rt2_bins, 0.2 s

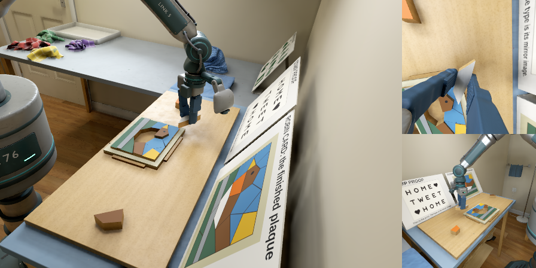R 484 431 82, 0 1 -100, 98 -21 0, 25. Camera 887 -199 554, -41 71 -58, 83 55 9

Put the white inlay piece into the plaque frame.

0 109 104 126 128 128 148 190
